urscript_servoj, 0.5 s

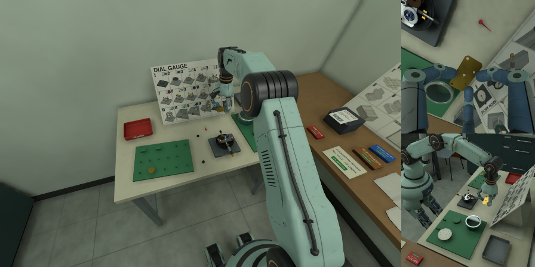R joints 10 48 51 1 78 -10, 615 -106 105, -8 1 -100, 100 0 -8, 33, tips 0 -30 134, 19 12 132, -19 12 133. Torso joints 255. Base. Head -17 50. Camera 48 187 649, 62 -19 -77, -29 -96 0
servoj([0.1671, 0.8374, 0.8816, 0.0201, 1.3540, -0.1730])
rq_move(195)
set_thumb([0.000, -0.030, 0.134])
set_index([0.019, 0.012, 0.132])
set_middle([-0.019, 0.012, 0.133])
set_torso([0.255])
set_base([0.000, 0.000, 0.0000])
set_head([-0.2972, 0.8713])

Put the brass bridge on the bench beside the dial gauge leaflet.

servoj([0.1649, 0.9462, 0.9232, 0.0203, 1.1962, -0.1739])
rq_move(222)
set_thumb([0.000, -0.025, 0.132])
set_index([0.016, 0.010, 0.131])
set_middle([-0.016, 0.009, 0.131])
set_base([0.000, 0.000, 0.0001])
